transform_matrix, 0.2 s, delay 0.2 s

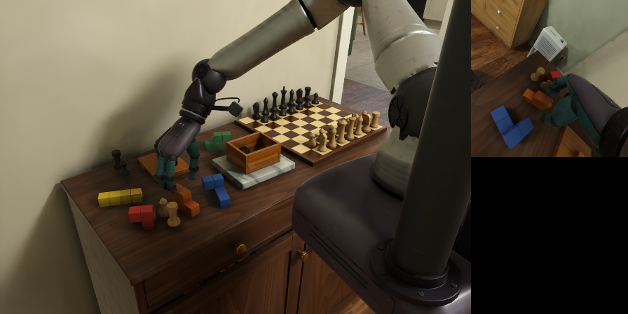R 469 234 62, 0 0 -100, -36 93 0, 43, tips 15 18 124, 24 76 125, 6 76 125, -10 40 66, -21 39 59. Base. Camera -211 449 537, 77 -39 -51, -46 -89 -1
matrix: -0.935 -0.356 0.001 0.469 -0.356 0.935 0.000 0.234 -0.001 0.000 -1.000 0.062; gripper: 0.043; thumb: 0.015 0.018 0.124; index: 0.024 0.076 0.125; middle: 0.006 0.076 0.125; ring: -0.010 0.040 0.066; little: -0.021 0.039 0.059
base: 0.000 0.000 0.000

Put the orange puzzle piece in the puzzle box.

matrix: -0.938 -0.348 -0.001 0.459 -0.348 0.938 -0.001 0.240 0.001 -0.001 -1.000 0.061; gripper: 0.036; thumb: 0.015 0.022 0.124; index: 0.024 0.073 0.125; middle: 0.006 0.073 0.125; ring: -0.010 0.040 0.065
